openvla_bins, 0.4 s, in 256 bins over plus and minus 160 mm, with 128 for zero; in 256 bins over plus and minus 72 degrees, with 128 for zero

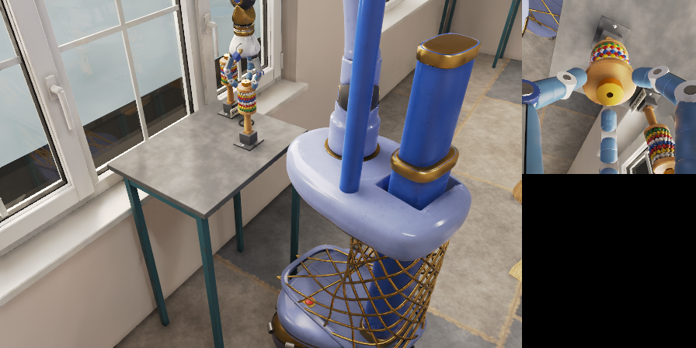R -45 -284 1357, 2 80 60, -73 -40 55, 51, tips 0 -33 146, 29 17 147, -30 17 147. Base. Camera 1609, -2 -80 -60

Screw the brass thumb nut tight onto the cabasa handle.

127 128 128 128 128 128 52 128 133 127 121 124 126 135 124 126 128 128 128
